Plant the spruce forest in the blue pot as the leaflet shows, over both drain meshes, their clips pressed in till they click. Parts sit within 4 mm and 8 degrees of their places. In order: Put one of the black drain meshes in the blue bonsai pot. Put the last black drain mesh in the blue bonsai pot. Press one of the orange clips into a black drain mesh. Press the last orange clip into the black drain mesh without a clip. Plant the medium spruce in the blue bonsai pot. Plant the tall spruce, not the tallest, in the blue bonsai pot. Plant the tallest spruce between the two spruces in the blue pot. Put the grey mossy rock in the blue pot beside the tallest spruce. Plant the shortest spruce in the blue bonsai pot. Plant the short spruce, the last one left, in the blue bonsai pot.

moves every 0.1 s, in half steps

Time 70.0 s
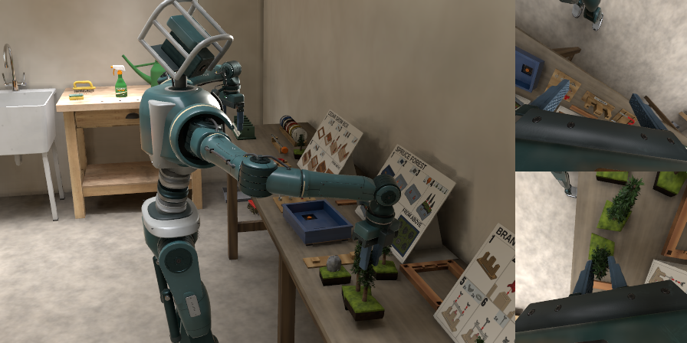C520 R569676569491599513584500555026e499614565 L475642782500600500445500583110e413608818

R499394503500498500500
R500388507
R500386512499496498500
R499388514499494498500e510476508
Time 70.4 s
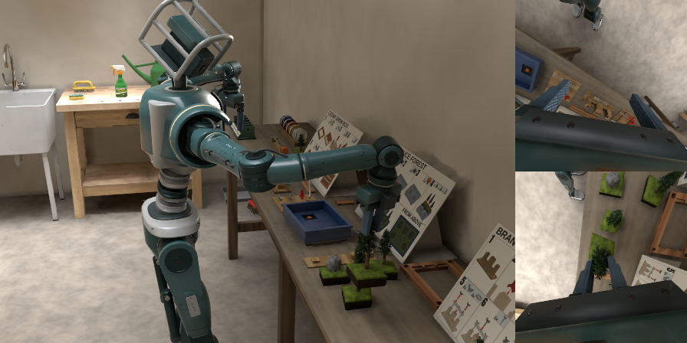C520 R569650571491599512582500557026e499610565 L475642782500600500445500583110e413608818

R497400518500494500500
R496412521502492499500
R498426524500492500500e512474512
R498434529500490500500e511454510
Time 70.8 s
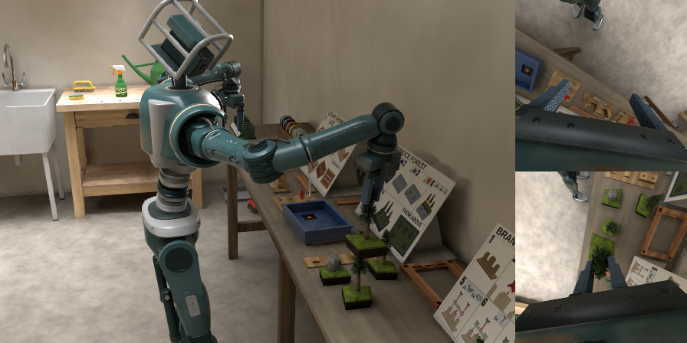C520 R568632576490599512579500561026e503605567 L475642782500600500445500583110e413608818

R496438533500488500500e501446509
R493442536502486499500e498444508
R491450552500482500500e502456511
R490460573500476500500e507464512
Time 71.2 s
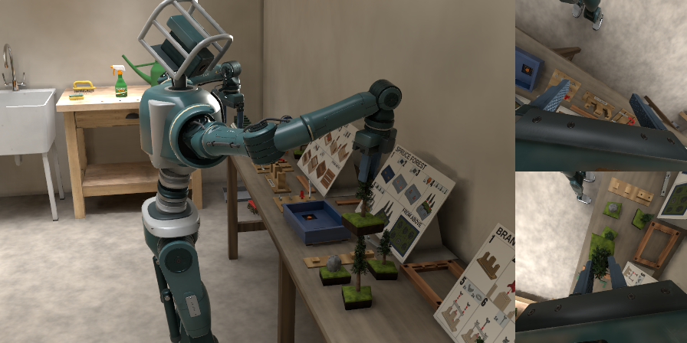C520 R567621585489599511571500570026e503595569 L475642782500600500445500583110e413608818

R487484593500468500500e510476513
R486504603500464500500
R486520606500462500500
R487528608500460500500
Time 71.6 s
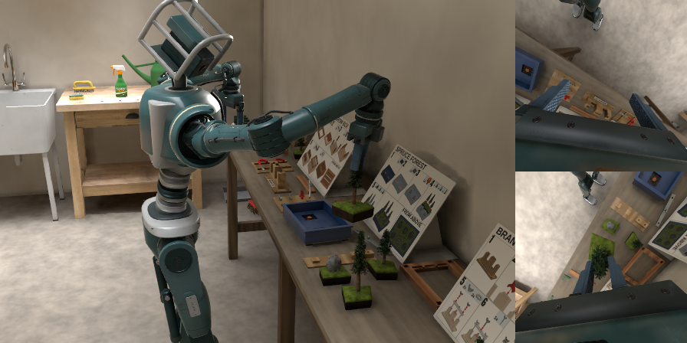C520 R564623607487599507551500586026e506591572 L475642782500600500445500583110e413608818

R487534605501460502500
R487538605501460502500
R490544601500462500500
R490550601500462500500e537490539
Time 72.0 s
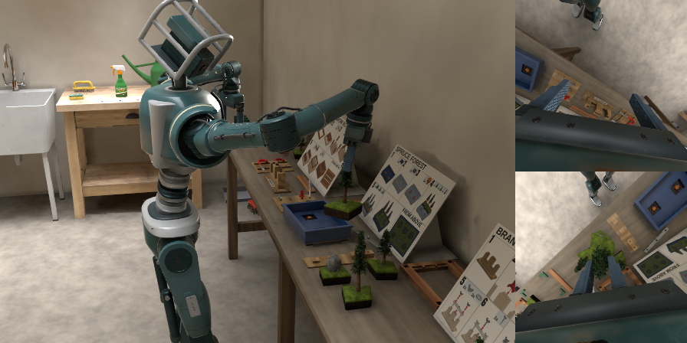C520 R562632628485599503524501597026e513590578 L475642782500600500445500583110e413608818

R492554597502462499500e540490544
R494556596503462501500
R496556595501462502500
R498556596500462500500
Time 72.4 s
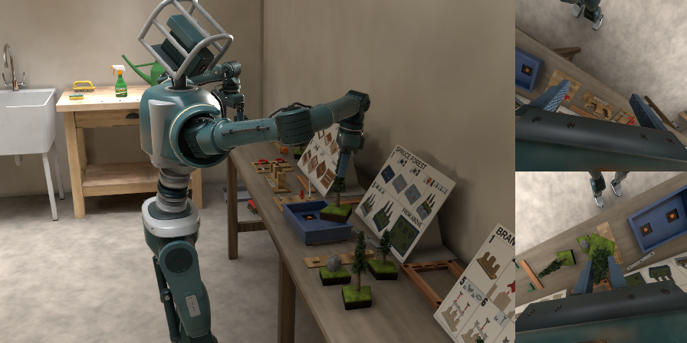C520 R561644649484599499496500600026e522589588 L475642782500600500445500583110e413608818

R502554598500462500500
R505550599500462500500e546506582
R508550600500462500500e543510589
R511548598502462499500e539514593
